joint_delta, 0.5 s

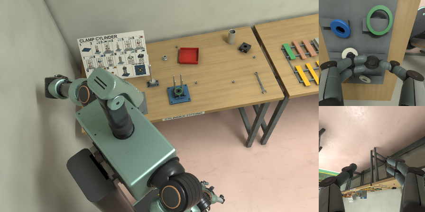R joints -46 -1 122 9 -46 -108, 283 -207 947, 52 12 -85, -23 97 0, 70, tips 0 -44 145, 12 43 147, -12 43 147. L joints -42 58 90 58 -48 59, 203 537 889, 0 0 -100, -51 -86 0, 25, tips 0 23 130, 12 -18 130, -12 -20 131. Torso joints 943. Base. Camera -69 -425 2317, 28 47 -84, 77 -63 -9

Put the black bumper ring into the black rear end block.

R500500500500500500499t500501500i500500500m500500500 L504584584524458597485t500497499i500501499m500503499 B500500500
